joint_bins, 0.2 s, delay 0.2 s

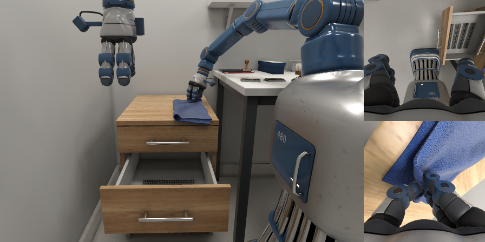R joints 78 58 26 55 -7 54 -112, 346 -672 335, 36 20 -91, 63 66 40, 0, tips 0 -12 116, 16 7 119, -17 9 120. L joints -29 52 -14 75 -9 61 115, 543 -6 520, 0 0 -100, 0 -100 0, 115, tips 0 72 116, 15 -71 117, -15 -71 117. Torso joints 26. Camera 436 484 563, -3 -96 -29, -100 3 0

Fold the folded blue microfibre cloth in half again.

128 128 128 128 128 128 128 11 128 112 134 128 143 134 128 144 133 128 128 128 128 128 128 128 255 128 128 128 128 128 128 128 128 128 128
